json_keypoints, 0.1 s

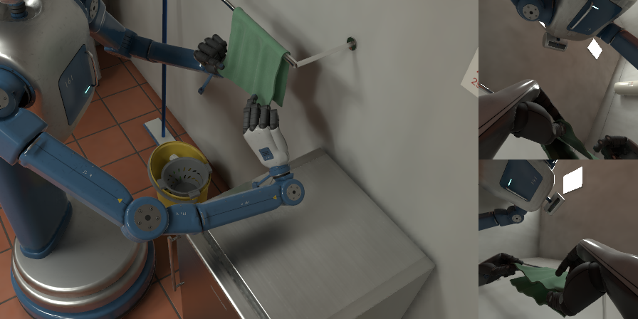R 704 115 1106, -16 95 25, -58 -30 76, 24, tips 21 35 177, 22 98 179, 9 61 106, -14 57 94, -30 55 85. L 551 250 1116, 63 -70 34, 61 17 -78, 0, tips 20 -55 177, 24 -74 179, 9 -64 89, -15 -60 79, -31 -59 72. Camera 846 -1044 2176, -11 65 -75, 98 22 4
{"right": {"points": [723.4, 0.9, 1075.7, 716.6, 121.9, 1089.3, 691.0, 108.7, 1122.6], "thumb": [21.3, 34.6, 176.7], "index": [21.7, 98.3, 178.5], "middle": [8.9, 61.5, 105.7], "ring": [-14.0, 56.9, 94.0], "little": [-30.3, 55.5, 84.8]}, "left": {"points": [475.9, 333.9, 1075.5, 557.1, 251.4, 1108.6, 544.9, 248.1, 1124.1], "thumb": [19.5, -54.7, 177.0], "index": [23.6, -73.9, 178.7], "middle": [9.2, -64.2, 89.0], "ring": [-14.6, -60.5, 79.5], "little": [-31.4, -59.4, 72.1]}}

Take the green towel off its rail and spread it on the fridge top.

{"right": {"points": [723.4, 0.8, 1075.7, 716.6, 121.9, 1089.3, 690.9, 108.6, 1122.7], "thumb": [21.4, 34.5, 176.7], "index": [21.4, 98.3, 178.5], "middle": [8.8, 61.6, 105.9], "ring": [-14.8, 57.0, 94.0], "little": [-29.9, 55.5, 84.9]}, "left": {"thumb": [24.4, -84.8, 165.6], "index": [29.3, -43.3, 164.7], "middle": [9.2, -63.9, 89.5], "ring": [-14.9, -60.9, 79.2], "little": [-30.8, -59.4, 72.1]}}
